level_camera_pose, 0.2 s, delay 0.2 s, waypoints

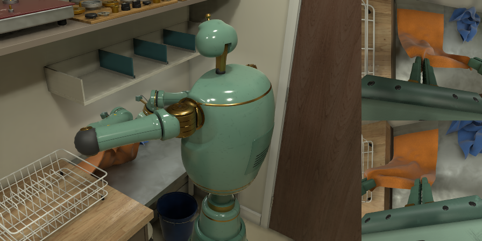R -212 849 1465, -51 85 14, 43 11 90, 4. L -298 849 1355, -27 85 45, 76 -11 64, 6. Base. Camera 1919, 0 48 88, 100 1 0
R447712616449585514543511590004 L426712589473585545576489564006 B500500500

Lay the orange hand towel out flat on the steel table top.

R449715614449585514543510590006 L427715586473585545576490564007
